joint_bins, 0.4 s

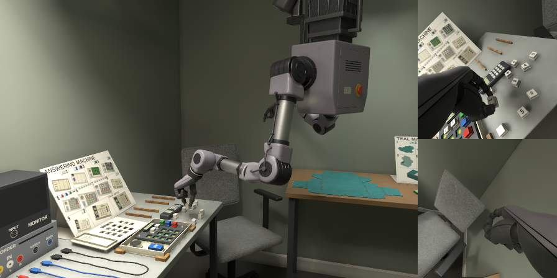R joints 34 28 98 28 -94 4, 592 -425 369, 0 0 -100, 100 0 0, 0, tips 33 78 94, 26 110 121, 5 40 64, -11 37 59, -27 36 54. L joints -10 17 102 2 -62 25, 417 390 77, -8 0 -100, -95 -32 7, 5, tips 14 -32 124, 22 -61 125, 5 -43 67, -12 -41 59, -27 -38 54. Torso joints 730. Base. Camera -631 1177 543, 75 -65 -14, -66 -75 -1

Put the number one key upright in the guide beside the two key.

128 128 128 128 128 128 0 128 128 128 128 128 128 128 128 128 128 128 128 128 128 128 129 129 125 118 122 151 0 128 128 128 128 128 128 128 128 128 128 128 128 128 128 128 128 128 128 128
